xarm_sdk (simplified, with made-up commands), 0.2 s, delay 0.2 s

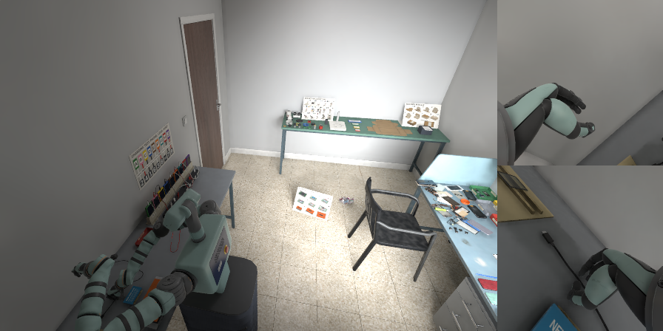R 520 166 785, -2 9 -100, 99 16 0, 5, tips 15 27 89, 15 51 90, 5 36 60. L 497 242 1143, 34 -1 -94, -94 0 -34, 28, tips 13 -19 104, 17 -60 106, 4 -60 105. Base. Camera -361 707 2147, 18 -81 -55, -98 -21 -1
right.set_servo_cartesian([520.4, 165.8, 785.4, -179.8, -5.2, 99.4])
right.set_gripper_position(48)
right.move_thumb(15.0, 26.6, 89.1)
right.move_index(15.5, 51.3, 90.2)
right.move_middle(5.3, 36.2, 60.0)
left.set_servo_cartesian([496.7, 242.3, 1143.5, -160.0, -0.6, -89.9])
left.set_gripper_position(297)
left.move_thumb(12.7, -19.0, 104.3)
left.move_index(17.3, -59.6, 105.6)
left.move_middle(3.8, -59.8, 105.3)
base.move(0.0, 0.0, 0.0)

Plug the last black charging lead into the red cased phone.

right.set_servo_cartesian([515.1, 131.2, 842.6, -179.9, -5.2, 95.8])
right.set_gripper_position(74)
right.move_thumb(13.9, 25.2, 90.2)
right.move_index(14.4, 53.8, 91.3)
right.move_middle(5.3, 36.2, 62.1)
left.set_servo_cartesian([496.0, 242.0, 1144.0, -159.9, -0.5, -89.9])
left.set_gripper_position(298)
left.move_thumb(12.1, -18.6, 104.3)
left.move_index(17.3, -59.8, 105.6)
base.move(0.0, 0.1, 0.0)
